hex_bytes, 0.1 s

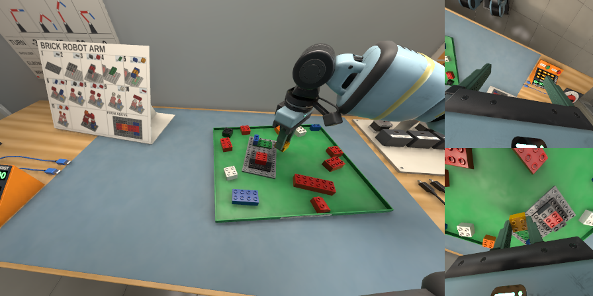R 183 304 326, 0 100 0, -74 0 -67, 30. L -364 44 57, 0 100 0, -100 0 -9, 110. Base. Head -5 45. Camera 363, 0 71 70, 100 0 0

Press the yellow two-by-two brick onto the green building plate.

7477EC800802800638FC9800800800800800800000800800800800800
